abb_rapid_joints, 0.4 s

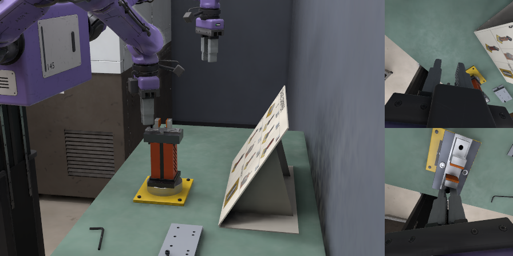R joints 125 13 57 114 98 68 31, 376 -1 214, 0 1 -100, 56 -83 0, 8. L joints 147 65 40 109 78 106 -134, 459 338 331, 0 0 -100, 72 -69 0, 28. Torso joints 823. Base. Camera 838 -1147 593, -27 91 -31, 96 28 0
T_ROB_R: MoveAbsJ [124.9,13.1,57.4,114.1,97.5,67.6,30.6], vmax, fine, tool0;
T_ROB_R: g_MoveTo 7.6;
T_ROB_L: MoveAbsJ [147.1,65.0,40.3,109.0,77.7,106.0,-133.7], vmax, fine, tool0;
T_ROB_L: g_MoveTo 28.1;
Set_torso [822.9];
Set_base [0.0,0.0,0.0];

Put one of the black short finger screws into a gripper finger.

T_ROB_R: MoveAbsJ [124.4,12.9,57.0,114.0,97.2,67.1,31.0], vmax, fine, tool0;
T_ROB_R: g_MoveTo 0.0;
Set_base [0.1,0.0,0.0];
